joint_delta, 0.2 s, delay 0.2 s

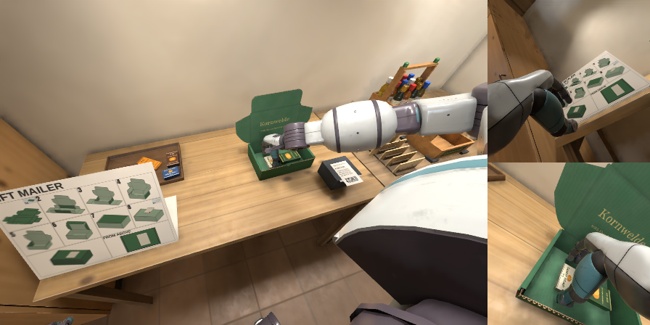R joints 70 84 -80 120 29 -51 80, 565 -466 823, 0 1 -100, 95 -30 -1, 84, tips 21 5 153, 30 110 155, 6 110 154. L joints -33 31 9 127 27 25 -1, 387 319 848, 85 -18 -50, -49 11 -86, 44, tips 21 -26 153, 30 -90 155, 6 -90 155. Torso joints 487. Base. Head -35 49. Camera 175 -45 1448, 53 -37 -76, -57 -82 0

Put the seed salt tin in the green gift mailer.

R537507553565585447410501t500500500i500500500m500500500 L502500499499500498500501t500500500 B500500500
